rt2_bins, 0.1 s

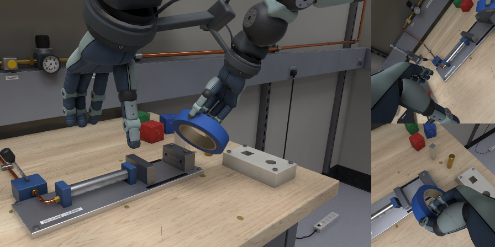R 598 -91 160, 25 70 -67, 41 -70 -58, 10, tips 13 25 104, 17 50 105, 4 47 105, -10 49 102. L 493 144 212, 0 0 -100, -100 0 0, 81, tips 13 10 103, 18 -89 104, 3 -89 105, -11 -90 102. Camera 173 317 328, 71 -64 -29, -66 -75 3

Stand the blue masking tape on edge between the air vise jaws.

0 135 128 131 142 132 124 255 128 128 128 128 128 128 128 128 128 128 128 128 128 128 128 128 128 128 0 128 128 128 128 128 128 128 128 128 128 128 128
